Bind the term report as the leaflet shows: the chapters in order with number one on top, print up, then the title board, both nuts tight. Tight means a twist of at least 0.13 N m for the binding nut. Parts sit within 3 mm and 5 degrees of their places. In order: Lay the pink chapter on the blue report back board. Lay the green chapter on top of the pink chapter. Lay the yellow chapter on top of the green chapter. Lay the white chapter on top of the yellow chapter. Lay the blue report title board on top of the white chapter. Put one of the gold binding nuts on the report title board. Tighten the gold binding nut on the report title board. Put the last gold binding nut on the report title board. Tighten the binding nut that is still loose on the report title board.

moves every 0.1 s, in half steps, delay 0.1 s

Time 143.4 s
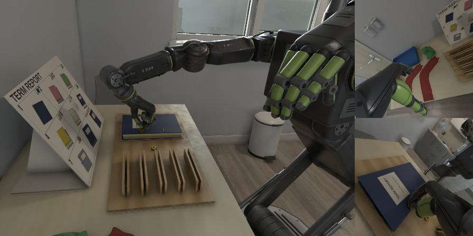C525 R473600448500600500585500552000t512549620i523552623m505557623r490543556l478542551e516538468 L548528337501600500592499539096t515512623i521394624m504394625r487393622l472396602e618530317

R500494502t503478505i501514502m501511502r500499506l501498507
Rt502478504i501514502m501511501r500499504l500499503
R501498504500500500500t501479503i501510501r500500502l500500502
R503498504t500491501m500503500r500500502l500500502
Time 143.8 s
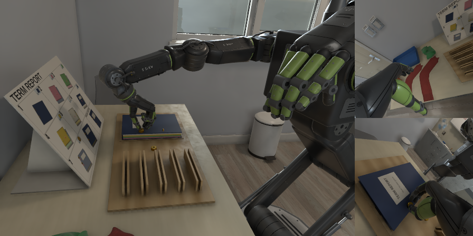C525 R473600448499600500585500553018t515532624i523564625m506565625r490541562l479540557e516537468 L548529337501600500592499539096t515512623i521394624m504394625r487393622l472396602e618530317

Rt500498500r500500502l500500502
R503498504500496500500r500500502
R502500502500472500500t500502500l500499501
R502500502500446500500r500499501
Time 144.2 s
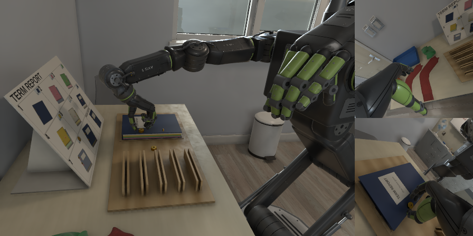C525 R473600448500600500584500554029t515524624i524568625m507568625r490541564l478540559e516538467 L548529337501600500592499539096t515512623i521394624m504394625r487393622l472396602e618530317

R503498504500420500500r500499501l501499501
R503498504500404500500e489440532
R502498502500398500500
R502498502500396500500
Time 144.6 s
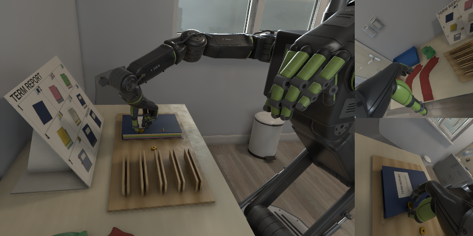C525 R473600448500600500544500590028t515525624i524568625m507568625r490540566l479539560e513528474 L548529337501600500592499539096t515512623i521394624m504394625r487393622l472396602e618530317

R502498502500396500500
R502498502502398500500e496466558
R502500502502398500500e494484572
R502500500500400500500e495492578
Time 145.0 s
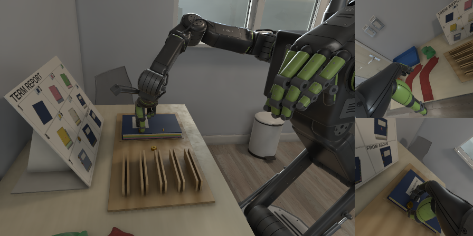C525 R473600448500600500467500594028t515525625i524568625m507568625r490540566l479539560e512518484 L548528337501600500592499539096t515512623i521394624m504394625r487393622l472396602e618530317

R502500500500414502500
R502502502500432502500e501496555
R502502502500462500500
R502500502498486500500
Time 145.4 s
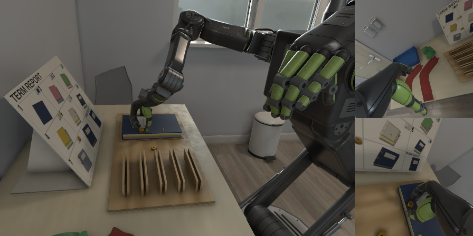C525 R473601448500600501417499555028t515525625i524568625m507568625r490540566l479539560e512516499 L548528337501600500592499539096t515512623i521394624m504394625r487393622l472396602e618530317

hold
R500500502
Rt500505500i500495500m500495500
R500500502500502500500
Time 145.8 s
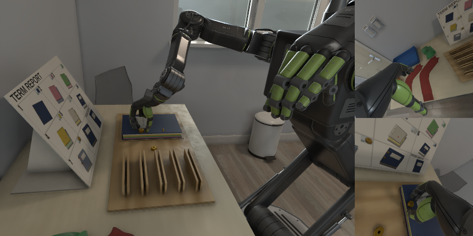C525 R473601448500600500413500550028t515526625i524568625m507568625r490540566l479539560e512516501 L548529337501600500592499539096t515512623i521394624m504394625r487393622l472396602e618530317

R500502502t500505500i500495500m500495500
R500504502t500505500i500495500m500495500
R500504502t500505500i500495500m500495500
Rt500500499i500495500m500495500
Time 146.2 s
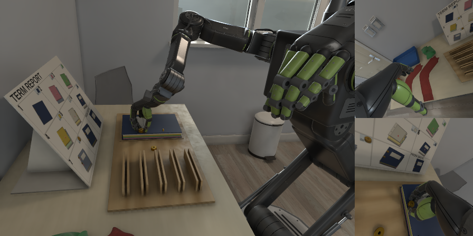C525 R473602448500600500414500550015t515531625i524562626m507561625r490540566l479539560e512516500 L548528337501600500592499539096t515512623i521394624m504394625r487393622l472396602e618530317

Rt501506498i499497499m500498499l500500499
Rt502517494i498493497m499493496r500500498l500500498
Rt503527489i498489495m499490494r500500497l501500497
Rt503529488i498488495m499489494r500500497
Rt503527489i498487495r500500497l501501497
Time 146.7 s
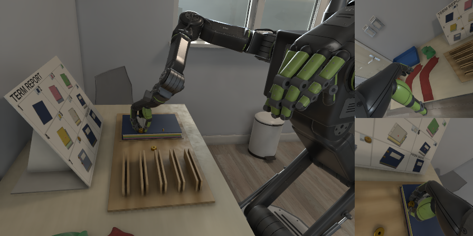C525 R473602448500600500414500550011t515533624i524560625m506559624r490540564l479539558e512517500 L548529337501600500592499539096t515512623i521394624m504394625r487393622l472396602e618530317

R500500502500504500500r500500497
R500500502500522500500m500489495r500500497l500500498
R500500502500538500500r500500497l500500498
R501500504500528500500
